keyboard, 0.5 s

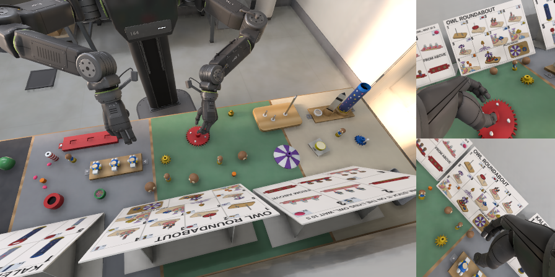R -223 526 316, 0 100 1, 33 1 -94, 32, tips 13 17 104, 20 62 105, 5 62 105, -8 34 55, -18 32 50. L -20 656 427, -40 91 -15, -36 0 93, 29, tips 13 -20 104, 20 -60 105, 5 -62 105, -8 -34 55, -18 -33 50. Base. Camera 726, 2 87 50, 100 -3 0

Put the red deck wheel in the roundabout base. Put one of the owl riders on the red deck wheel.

R> d54 f52 s43 e2 z4 thumb 0 1 0 L> a3 f21 s1 z6
